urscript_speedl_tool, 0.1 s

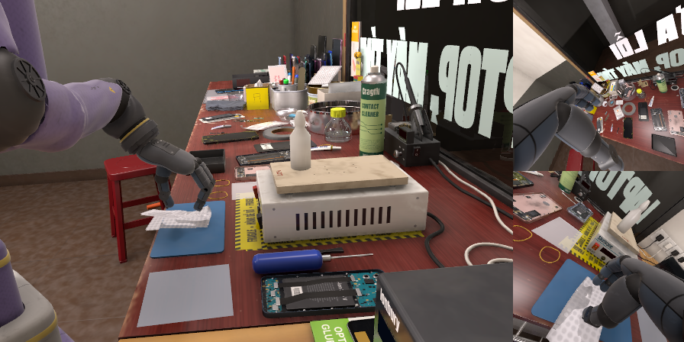R -139 276 645, -1 100 2, 99 1 -14, 38, tips 17 13 106, 26 67 107, 7 67 107. L -200 -321 937, 0 100 0, -66 0 -75, 83, tips 17 11 104, 26 -92 107, 7 -92 107. Camera 315, -2 34 94, 100 6 0

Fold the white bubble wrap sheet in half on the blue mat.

speedl(in_tool([0.001, 0.006, 0.049, 0.00, 0.00, 0.00]), a=5) # right
rq_move(147) # right
set_thumb([0.000, 0.000, 0.000]) # right
set_index([0.000, 0.000, 0.000]) # right
set_middle([0.000, 0.011, 0.000]) # right
speedl(in_tool([0.000, 0.000, 0.000, 0.00, 0.00, 0.00]), a=5) # left
rq_move(0) # left
set_thumb([0.000, 0.000, 0.000]) # left
set_index([0.000, 0.000, 0.000]) # left
set_middle([0.000, 0.000, 0.000]) # left
